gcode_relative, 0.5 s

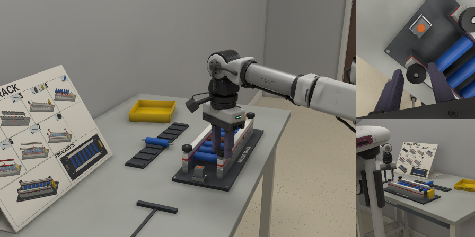R 658 79 905, 0 0 -100, 51 -86 0, 37. Base. Camera 812 1077 1354, -4 -94 -34, -100 4 -1

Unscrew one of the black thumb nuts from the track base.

G91 G1 X0.2 Y-0.4 Z0.2 A0.2 B-0.1 C-63.4 S37.0
